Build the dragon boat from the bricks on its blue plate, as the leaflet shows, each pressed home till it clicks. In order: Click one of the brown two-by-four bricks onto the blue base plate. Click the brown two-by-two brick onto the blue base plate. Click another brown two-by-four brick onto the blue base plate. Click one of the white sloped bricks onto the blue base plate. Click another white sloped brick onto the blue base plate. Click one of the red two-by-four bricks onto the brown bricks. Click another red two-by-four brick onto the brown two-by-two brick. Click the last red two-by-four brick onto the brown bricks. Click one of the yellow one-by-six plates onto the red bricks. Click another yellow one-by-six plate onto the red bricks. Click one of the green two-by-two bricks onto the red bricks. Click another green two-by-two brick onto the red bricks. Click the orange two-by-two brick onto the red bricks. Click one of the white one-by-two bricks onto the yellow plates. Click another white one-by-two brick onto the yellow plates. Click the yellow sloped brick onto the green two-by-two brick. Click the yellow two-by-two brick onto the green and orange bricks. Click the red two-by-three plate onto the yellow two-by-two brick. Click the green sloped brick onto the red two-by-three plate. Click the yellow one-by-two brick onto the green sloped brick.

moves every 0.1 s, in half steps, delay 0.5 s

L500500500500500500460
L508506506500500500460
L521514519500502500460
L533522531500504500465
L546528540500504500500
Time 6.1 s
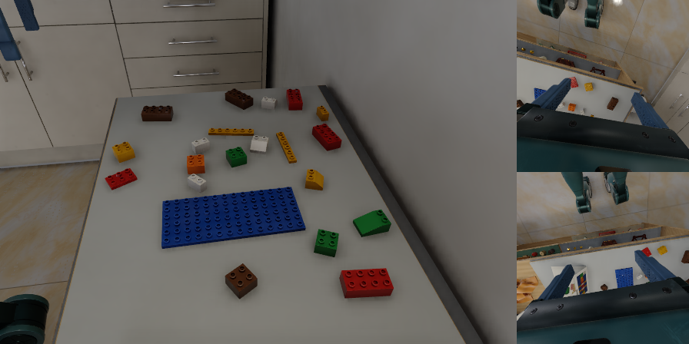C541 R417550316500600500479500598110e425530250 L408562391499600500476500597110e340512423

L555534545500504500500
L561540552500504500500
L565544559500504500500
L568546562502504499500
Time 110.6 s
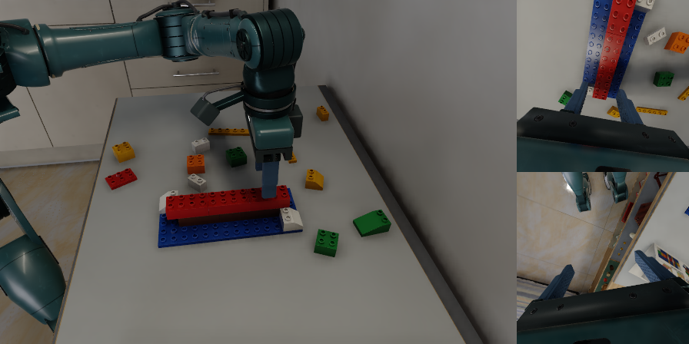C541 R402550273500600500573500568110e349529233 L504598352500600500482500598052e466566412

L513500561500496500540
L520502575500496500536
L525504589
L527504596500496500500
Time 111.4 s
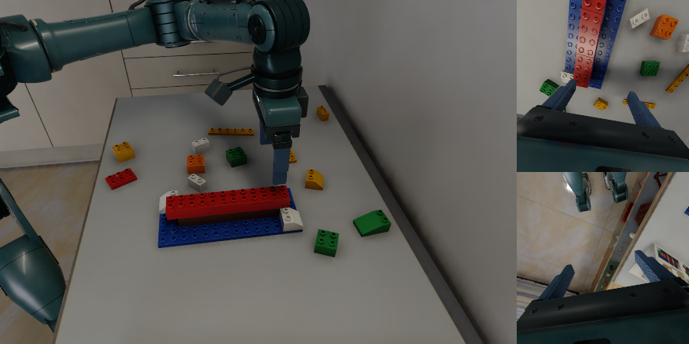C541 R402550273500600500573500568110e349529233 L508599368499600500479500598101e459561422

L512538557502496499500
L510534537
L506522517
L502508506
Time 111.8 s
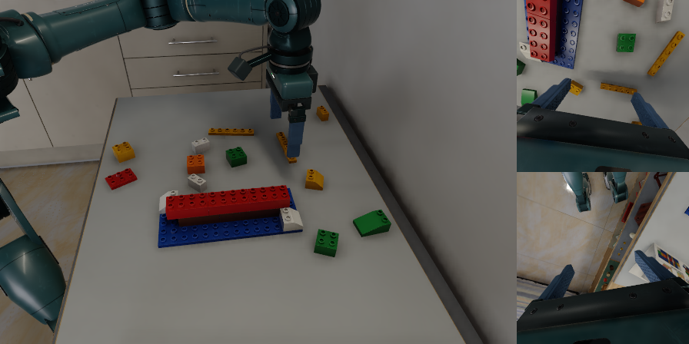C541 R402550273500600500573500568110e349530233 L514601388499600499476500597110e452557430

hold
hold
L497510499
L495520497
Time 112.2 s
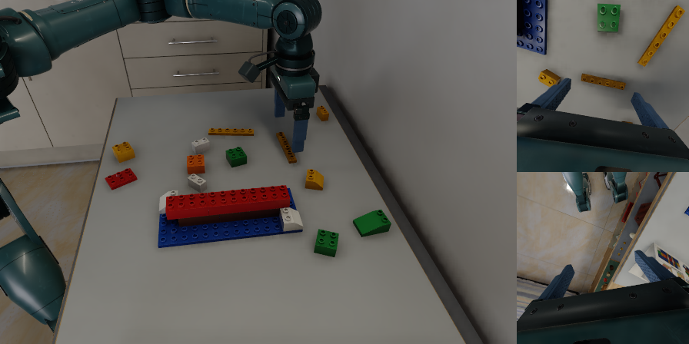C541 R402550273500600500573500568110e349530233 L516607396500600500474500597110e450555432

L497530497
L499534498
L500532500
L500526500
L500516500
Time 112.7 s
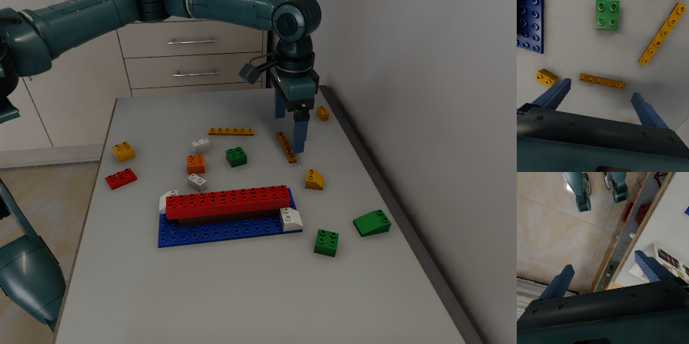C541 R402550273500600500573500568110e349530233 L516609396500600500474500597110e449555432

L500506500
hold
L500500500500500500476
hold
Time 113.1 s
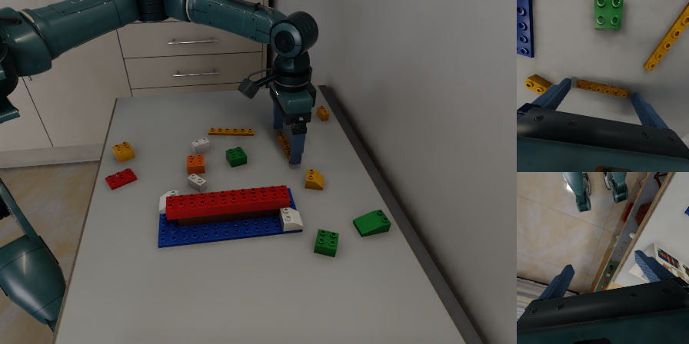C541 R402550273500600500573500568110e349530233 L515615396500600500474500597110e450555432

hold
hold
hold
hold
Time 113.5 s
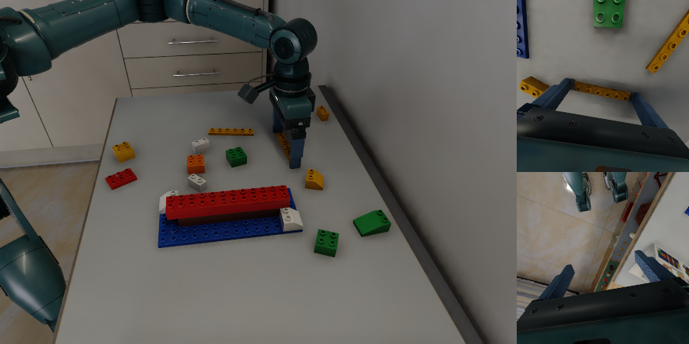C541 R402550273500600500573500568110e349530233 L515617396500600500474500597106e450555432

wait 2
L498484501
L498466501
L498450501
L497444499501502502500
L494442483
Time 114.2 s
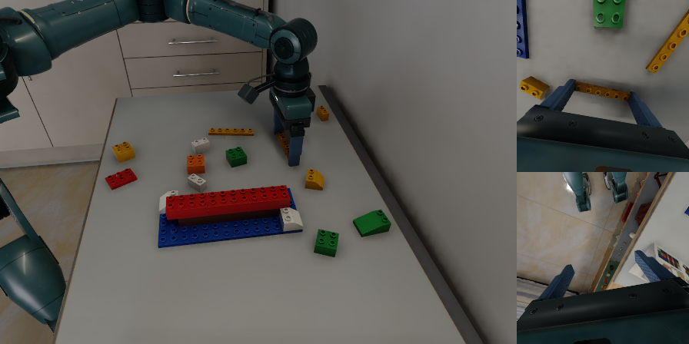C541 R402550273500600500573500568110e349530233 L515617396500600500474500597095e450555432

L488450462500504500500
L478466440
L473480425500504500500
L472488414
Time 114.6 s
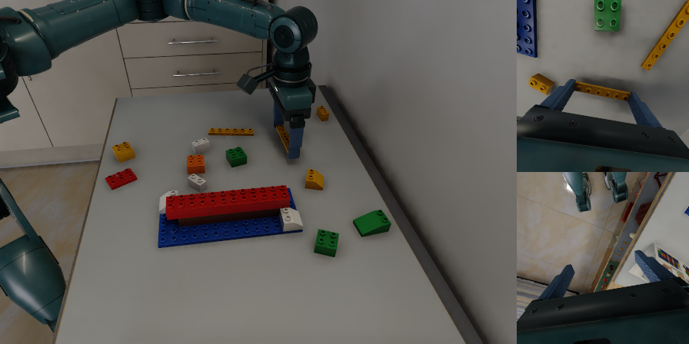C541 R402550273500600500573500568110e349530233 L515609396500600500475500597095e449554432

L472490412500504500500
L470490415500504500500
L470490413498504501500
L473492416499504503500
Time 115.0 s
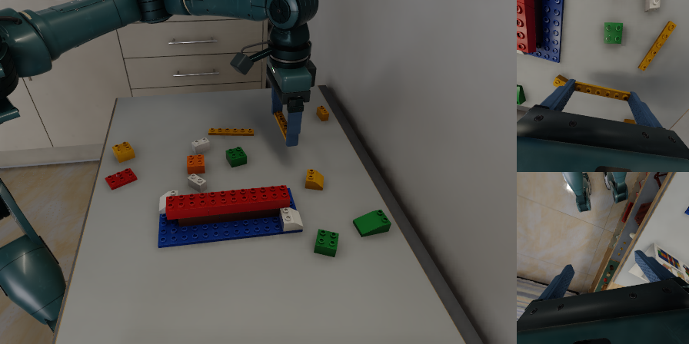C541 R402550273500600500573500568110e349530233 L512600387500600500477500597095e452556430

L475496422
L478504433500502500500
L482512445
L489522466
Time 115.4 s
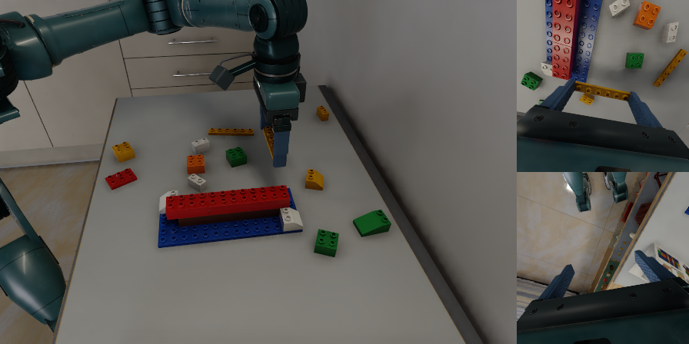C541 R402550273500600500573500568110e349530233 L506597369500600501479499598095e459560423

L497530484
L501526497
L500516500
L500508500500502500500
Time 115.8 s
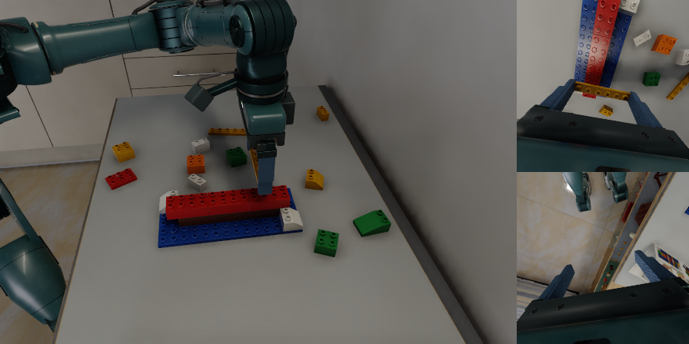C541 R402550273500600500573500568110e349530233 L501597354499600501481499598095e465565415

L500506500
hold
hold
hold
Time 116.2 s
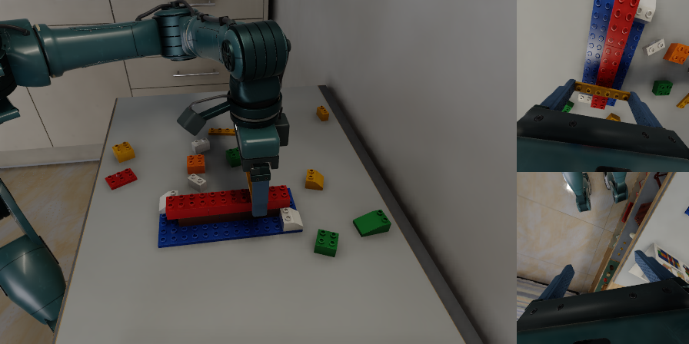C541 R402550273500600500573500568110e349530233 L500602351499600500481499598095e465566414

L499502503
L499506503
L499508503
L500506500
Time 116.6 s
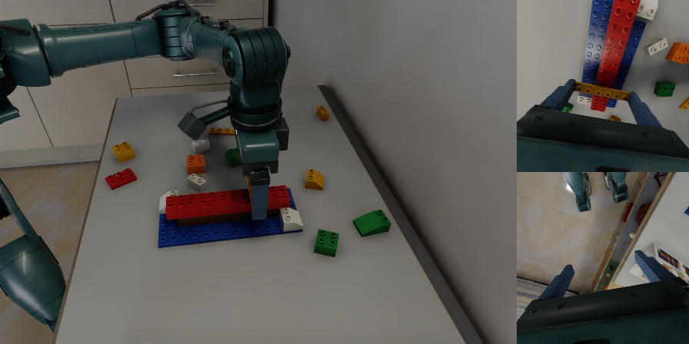C541 R402550273500600500573500568110e349530233 L500603351499600500482500598095e465566414

L500506500
L499508498
hold
hold
hold
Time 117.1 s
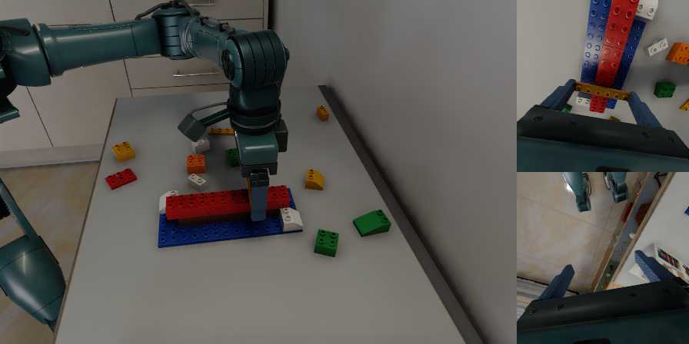C541 R402550273500600500573500568110e349530233 L499604351499600500482499598095e464566415

L499508498
L499512498
L499512498
L500514500
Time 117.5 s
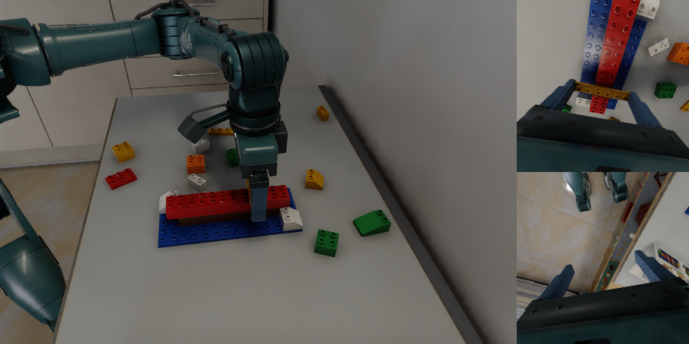C541 R402550273500600500573500568110e349530233 L499605351500600501482499598095e464566415

hold
hold
hold
L499510498
L499506498
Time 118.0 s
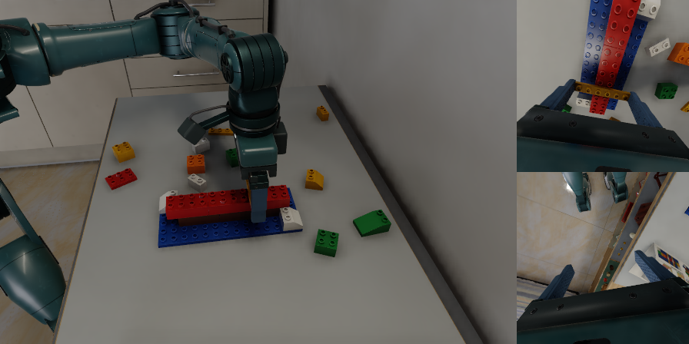C541 R402550273500600500573500568110e349530233 L499605351500600500482500598095e464566415

L499500498
L499496498
L499494498
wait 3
L501504502
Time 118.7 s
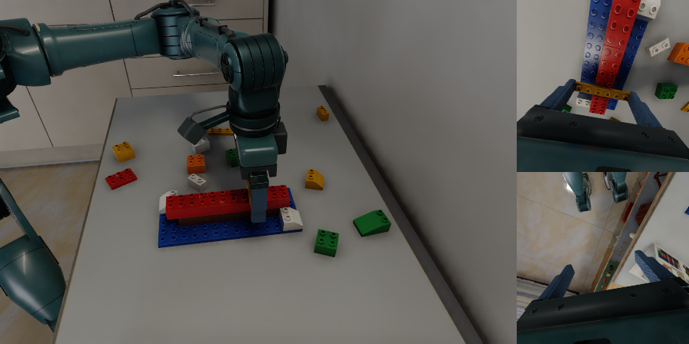C541 R402550273500600500573500568110e349530233 L499605351499600500482500598095e464566415

L501506502500500500515
hold
L500502500
hold
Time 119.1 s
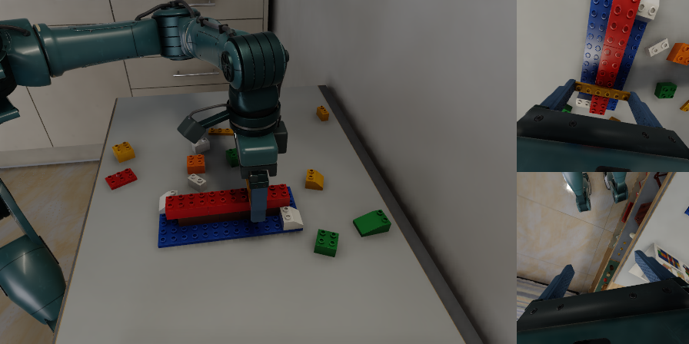C541 R402550273500600500573500568110e349530233 L499605351499600500482499598095e464566415

L500500500
L498488501
L498472501
L500458500
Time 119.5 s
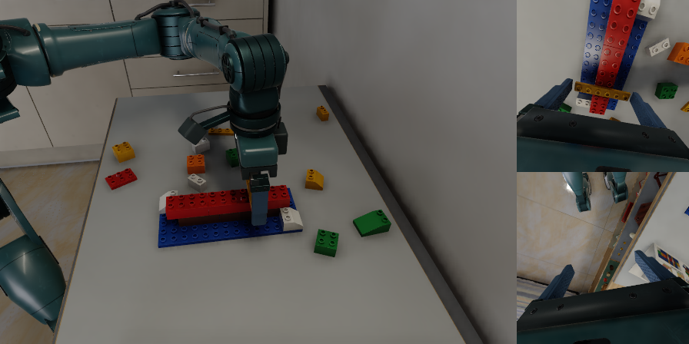C541 R402550273500600500573500568110e349530233 L499605351499600500482500598110e464566415

L501456502
L501470502
L500490500
hold
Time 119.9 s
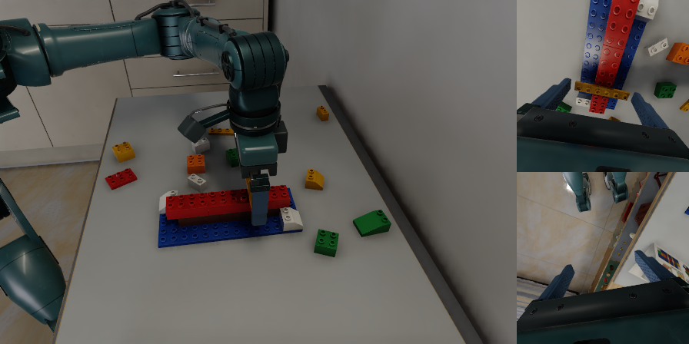C541 R402550273500600500573500568110e349530233 L499603351499600500482500598110e465566415

hold
L499500509500490500500
L496500520500480500500
L493500530500476500500
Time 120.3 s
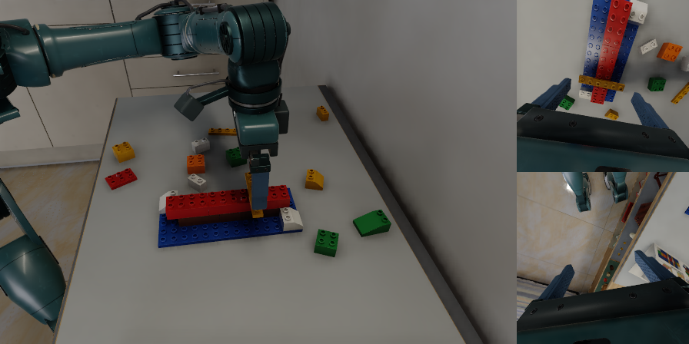C541 R402550273500600500573500568110e349530233 L499597351499600500482500598110e465566414

L492500534500474500500
L490500539500470500500
L489502544500468500500
L489502550500466500500
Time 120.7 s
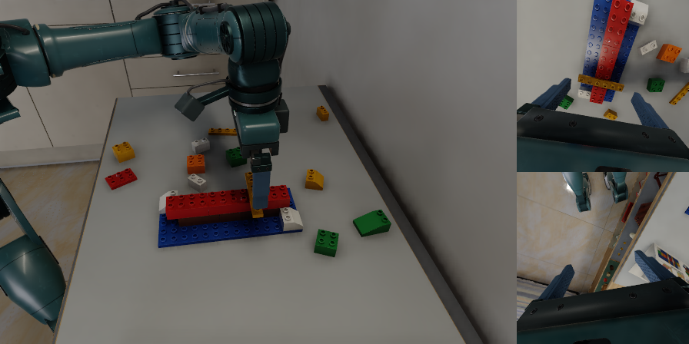C541 R402550273500600500573500568110e349530233 L499597353499600500475499597110e464565415

L488504554500466500500
L488502559500464500500e453474545
L486502561500464500500
L487502563500462500500
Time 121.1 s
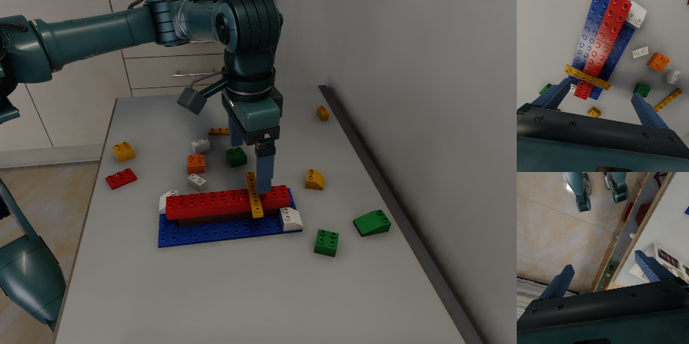C541 R402550273500600500573500568110e349530233 L497597361499600500456500590110e459561423

L489502563500462500500
L489502563500462500500
L489504563500462500500
L486506561500462500500e452484526
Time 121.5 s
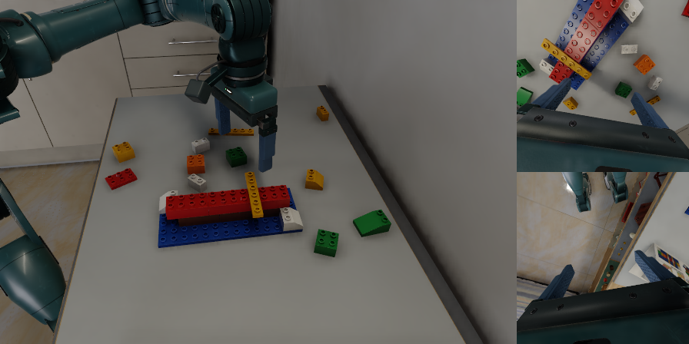C541 R402550273500600500573500568110e349530233 L494598373500600500434500575110e450555432

L486508559500462500500
L488512559500464500500
L488516554501464502500
L490520547501466502500
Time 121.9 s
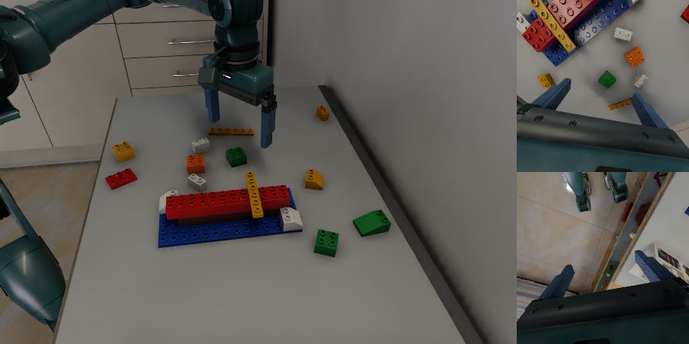C541 R402550273500600500573500568110e349530233 L492598386500600500416500554110e439548439

L491522543500468500500
L493522536500470500500
L493522530500472500500
L493520525500474500500
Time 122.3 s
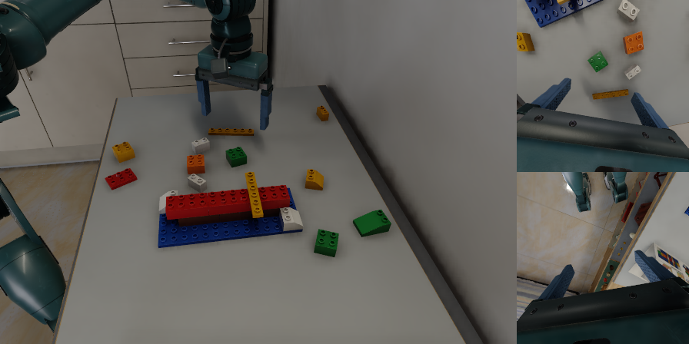C541 R402550273500600500573500568110e349529233 L489601398500600499405500530110e429545443

L494516519500478500500
L497510511500488500500
hold
L500500500
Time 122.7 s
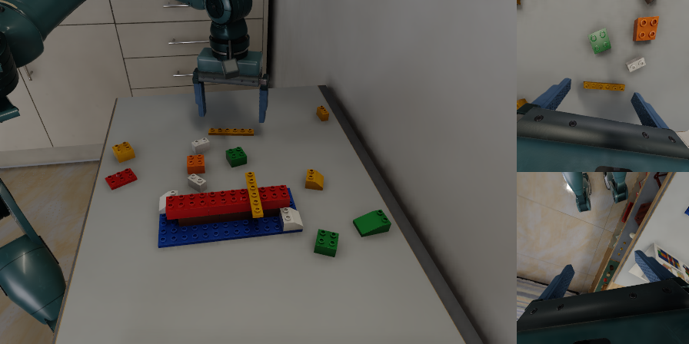C541 R402550273500600500573500568110e349529233 L488605406499600499400499508110e424544444

hold
hold
hold
L500510500
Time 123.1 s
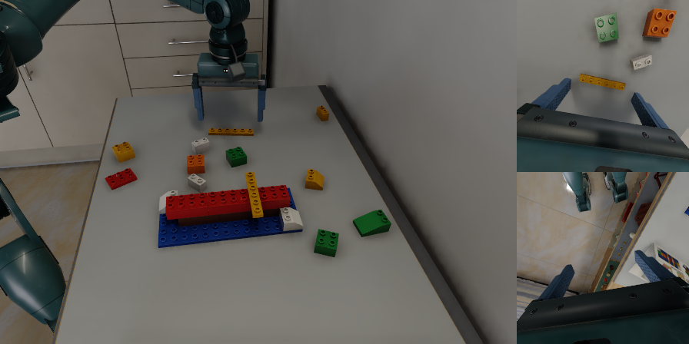C541 R402550273500600500573500568110e349529233 L487608409499600499400499498110e422543445

L501520497
L501530496
L501532496
L499530498
L500524500e503510501
L500514500
hold
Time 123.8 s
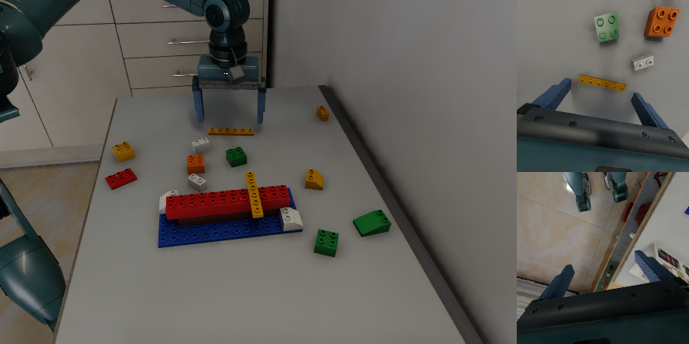C541 R402550273500600500573500568110e349529233 L487610408499600499400499498110e423543445

hold
L500500500500500500475
hold
hold
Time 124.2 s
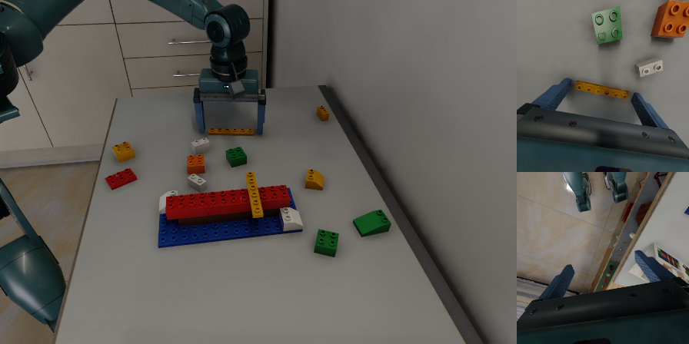C541 R402550273500600500573500568110e349530233 L487616408499600499400499498110e424545445

hold
hold
hold
hold
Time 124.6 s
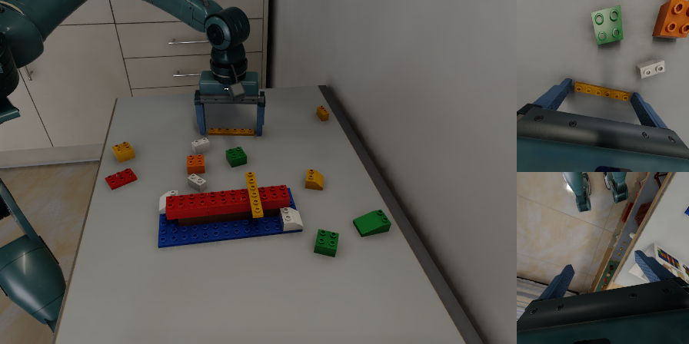C541 R402550273500600500573500568110e349530233 L487616408500600499400499498099e424545445

hold
L500492500
L500482500
L500474500
L500470500500502500500
L500464500500510500500
L502462499500520500500
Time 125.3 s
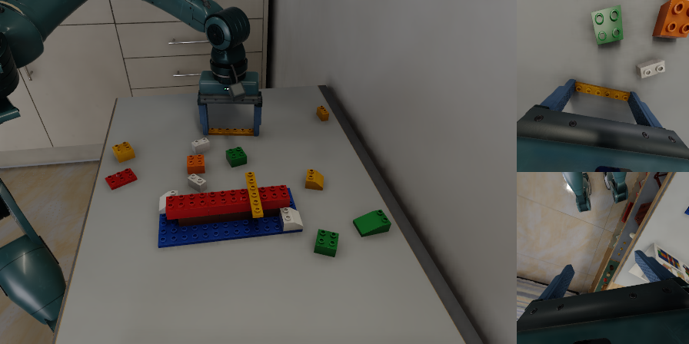C541 R402550273500600500573500568110e349530233 L487616408499600499400499498095e424545445

L501458497500526500500
L500458494500528500500
L499464477500530500500
L498474461500532500500
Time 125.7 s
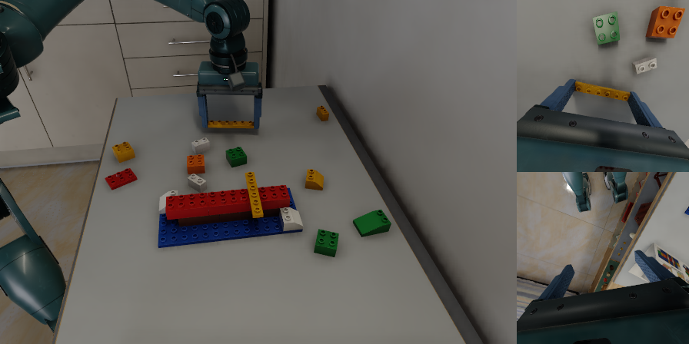C541 R402550273500600500573500568110e349530233 L487610408500600499400500501095e423544445

L500486448500536500500
L501492445500538500500
L503496444500538500500
L502496441500538500500e542520486
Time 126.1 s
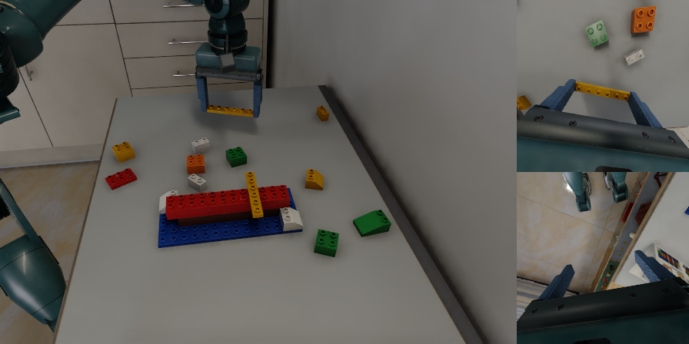C541 R402550273500600500573500568110e349530233 L487601406500600499402500520095e423543445

L501496439500538500500
L499494437500540500500
L499496439500540500500
L499496439500538500500
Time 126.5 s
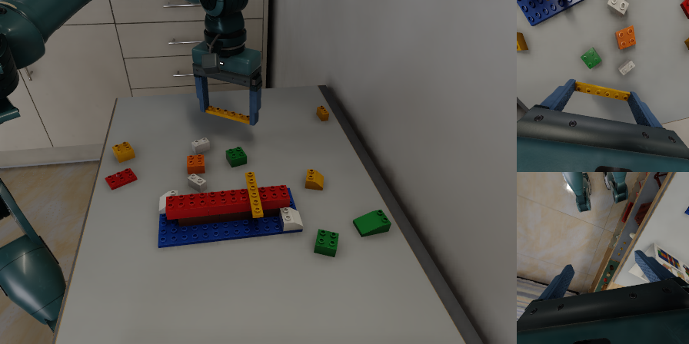C541 R402550273500600500573500568110e349530233 L487599395500600500411500546095e429545443

L501496439500538500500
L499496439500538500500
L500498441498536501500
L502498442498536501500
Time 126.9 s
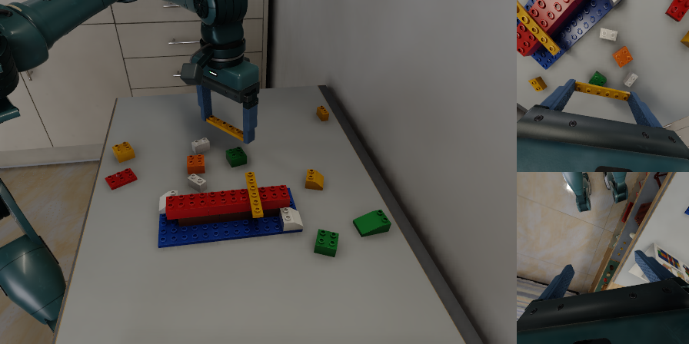C541 R402550273500600500573500568110e349530233 L487598382499600500428500569095e439549439

L503498444500534500500
L501498445500532500500
L502496449500530500500
L502496453500526500500
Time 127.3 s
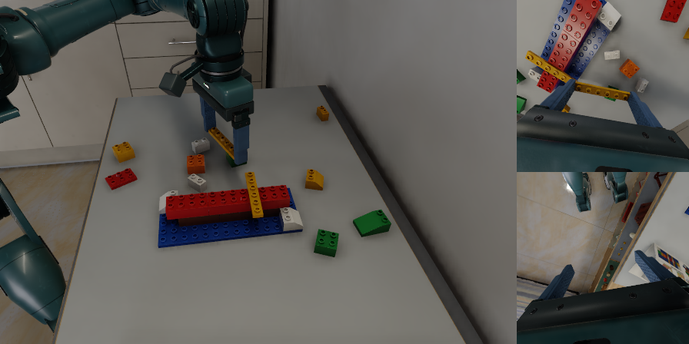C541 R402550273500600500573500568110e349530233 L487597370499600500449500586095e448554433

L500500456500520500500
L500504460500514500500
L500512468500508500500
L499520477
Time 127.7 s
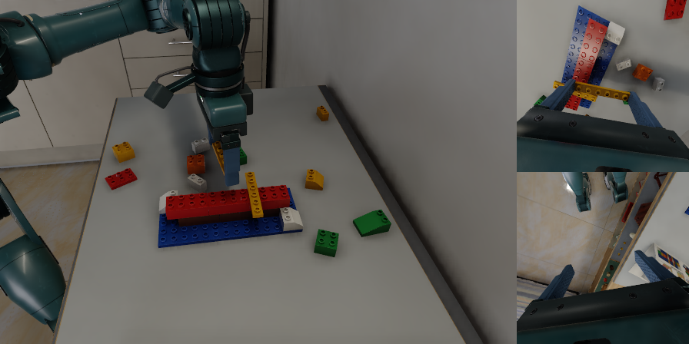C541 R402550273500600500573500568110e349530233 L487596358499600500471500596095e457559424

L499524490
L499522498
L501518502
L501512502
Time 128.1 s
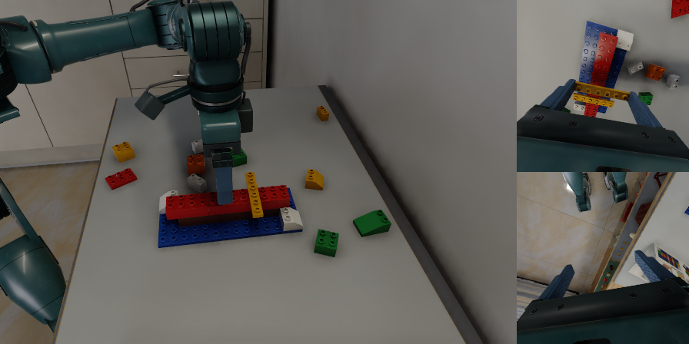C541 R402550273500600500573500568110e349530233 L487597350499600500482499598095e463563417

L500508500
hold
L500502500
hold
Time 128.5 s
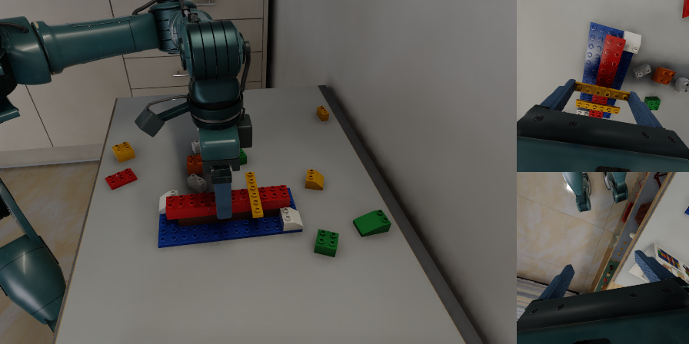C541 R402550273500600500573500568110e349530233 L487602349499600500482499598095e463564417

hold
L501502502
L501504502500502500500
L498506501
